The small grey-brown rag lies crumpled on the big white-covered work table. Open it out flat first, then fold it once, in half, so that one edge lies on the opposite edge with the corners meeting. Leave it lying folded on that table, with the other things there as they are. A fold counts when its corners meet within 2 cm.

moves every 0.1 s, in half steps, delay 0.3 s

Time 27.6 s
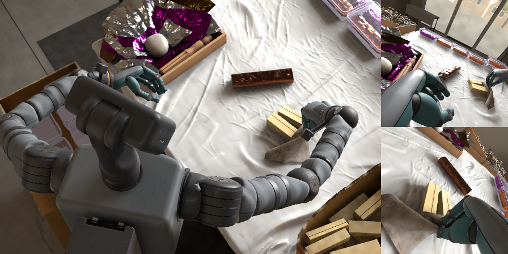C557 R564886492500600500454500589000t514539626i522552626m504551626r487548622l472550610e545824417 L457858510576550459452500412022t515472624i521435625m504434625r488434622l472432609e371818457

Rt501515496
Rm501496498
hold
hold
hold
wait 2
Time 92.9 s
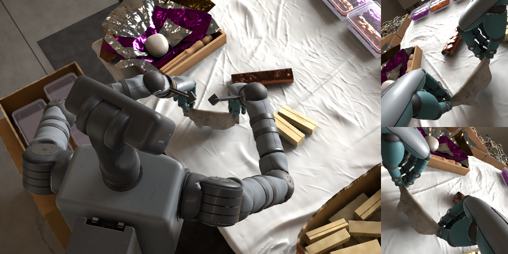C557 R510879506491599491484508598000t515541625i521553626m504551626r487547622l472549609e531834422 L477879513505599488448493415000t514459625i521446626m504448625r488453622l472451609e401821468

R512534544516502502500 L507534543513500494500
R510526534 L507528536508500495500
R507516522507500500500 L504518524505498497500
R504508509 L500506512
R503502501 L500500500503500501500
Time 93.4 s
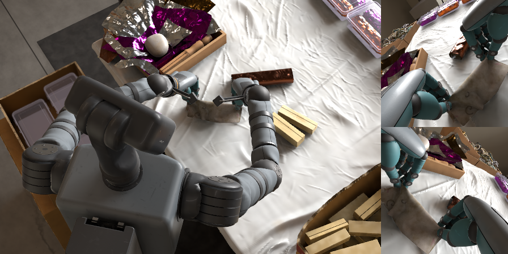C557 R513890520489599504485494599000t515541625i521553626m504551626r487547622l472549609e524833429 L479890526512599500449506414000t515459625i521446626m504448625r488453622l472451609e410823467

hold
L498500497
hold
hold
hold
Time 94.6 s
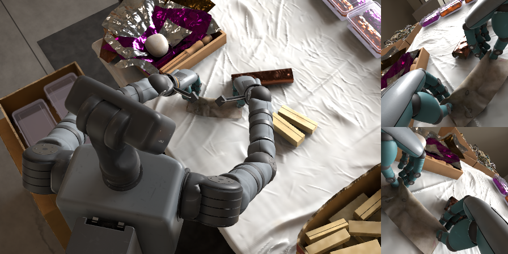C557 R514892524490599507485491599012t515534624i521561626m504561625r487559622l471562610e522831432 L480892530512599502449508414012t515465624i521439625m504439625r487440622l472438609e414823466

hold
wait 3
R501496497 L501496497
R500486500 L502486499
R501472502 L500474500
R503460501 L497460502
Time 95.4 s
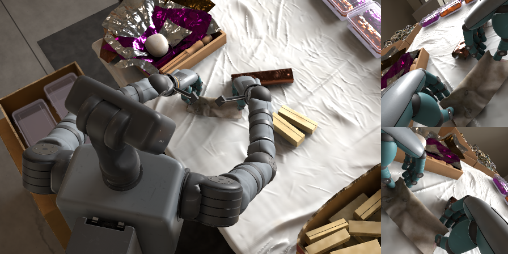C557 R514892524489599507485491599021t515529624i521564625m504565625r487565622l472567609e522831432 L480892530513599502449508414021t515471624i521435625m504435625r487435622l473433609e414823466

R507448500 L495448503
R514434496 L488434500e468474516
R518422491 L480422499e457468519
R518418488 L476420497500500500500e458468516
R519422490 L480424494
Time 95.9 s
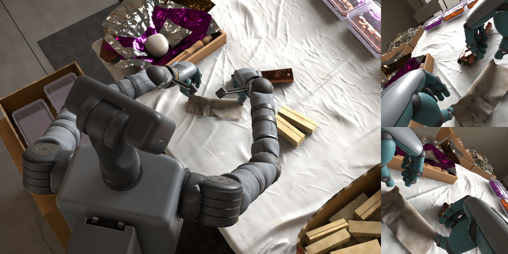C557 R515882524489599507485491599021t515529624i521564625m504565625r487565622l472567609e525830431 L479882532513599502449509414021t515471624i521435625m504435625r487435622l473433609e411821468

R516442492 L485442495
R510464493 L491464497
R504482495 L496482498
hold
hold
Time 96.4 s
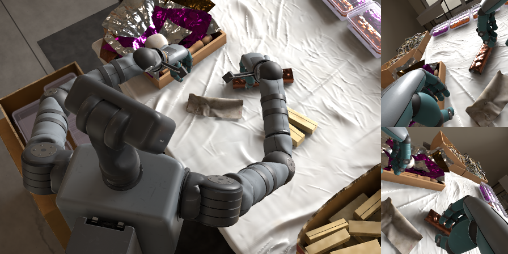C557 R520863522490599507485491599021t515529624i521564625m504565625r487565622l472567609e532826429 L474863531513599503449509414021t515471624i521435625m504435625r487435622l473433609e399813472

hold
hold
hold
hold
hold
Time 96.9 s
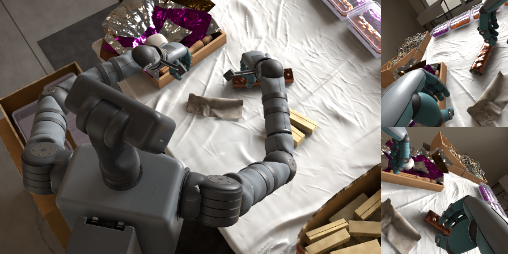C557 R520862522489599507485491599021t515529624i521564625m504565625r487565622l472567609e533826429 L474862531513599502449509414021t515471624i521435625m504435625r487435622l473433609e399813472

hold
hold
hold
hold
hold
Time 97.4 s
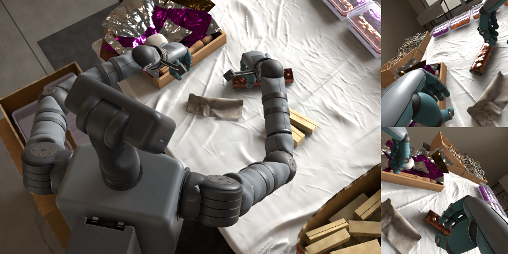C557 R520862522489599507485491599021t515529624i521564625m504565625r487565622l472567609e533826429 L474862531513599502449509414021t515471624i521435625m504435625r487435622l473433609e399813472

done
